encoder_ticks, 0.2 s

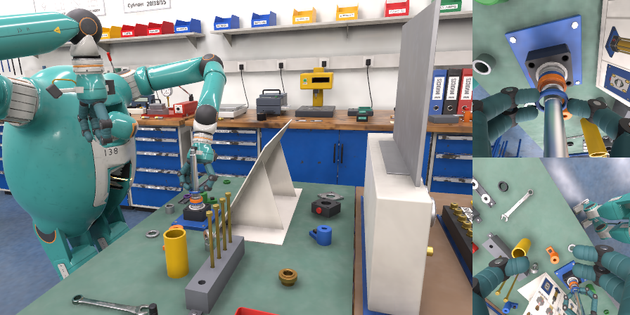R joints 90 90 -55 126 115 -99 -87, 323 -279 307, 0 0 -100, -84 54 0, 47, tips 0 -33 130, 12 31 131, -12 31 131. L joints 103 46 -105 107 -74 40 55, 399 4 94, -5 -38 -92, 96 -26 5, 30, tips 0 26 130, 12 -20 130, -12 -22 131. Torso joints 484. Base. Camera 843 -850 457, -33 91 -26, 94 33 -4
3068,3077,1425,3487,3354,923,1059,47,0,-33,130,12,31,131,-12,31,131,3223,2570,855,3262,1211,2498,2676,30,0,26,130,12,-20,130,-12,-22,131,484,0,0,2048

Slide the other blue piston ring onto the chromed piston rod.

3068,3077,1425,3487,3354,923,1059,47,0,-32,130,12,31,131,-12,31,131,3216,2564,850,3258,1203,2491,2678,15,0,20,127,12,-17,129,-12,-16,129,484,0,0,2048
